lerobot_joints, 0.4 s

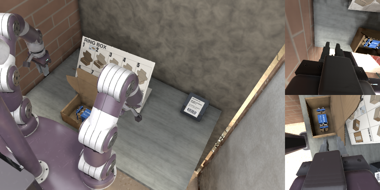R joints -3 7 20 130 -107 -32 24, 356 -61 1079, 16 51 -85, 98 -1 18, 31. L joints 30 8 29 106 0 37 -30, 353 357 1063, -1 0 -100, 0 -100 0, 21. Torso joints 799. Base. Camera -202 -430 2056, 56 24 -79, 49 -87 9
{"right_j1.pos": -3.0, "right_j2.pos": 7.2, "right_j3.pos": 19.6, "right_j4.pos": 130.5, "right_j5.pos": -107.3, "right_j6.pos": -31.6, "right_j7.pos": 24.4, "right_grip.pos": 32, "left_j1.pos": 29.8, "left_j2.pos": 8.2, "left_j3.pos": 29.4, "left_j4.pos": 105.6, "left_j5.pos": -0.2, "left_j6.pos": 37.0, "left_j7.pos": -29.6, "left_grip.pos": 22, "t1.pos": 798.6, "forward.pos": 0.0, "left.pos": 0.0, "turn_left.pos": 0.0}

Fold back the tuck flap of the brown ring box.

{"right_j1.pos": 5.0, "right_j2.pos": 10.8, "right_j3.pos": 12.2, "right_j4.pos": 125.5, "right_j5.pos": -117.5, "right_j6.pos": -52.1, "right_j7.pos": 33.7, "right_grip.pos": 32, "left_j1.pos": 29.7, "left_j2.pos": 8.3, "left_j3.pos": 29.4, "left_j4.pos": 105.6, "left_j5.pos": -0.3, "left_j6.pos": 37.1, "left_j7.pos": -29.5, "left_grip.pos": 22, "t1.pos": 798.6, "forward.pos": 0.0, "left.pos": 0.0, "turn_left.pos": 0.0}
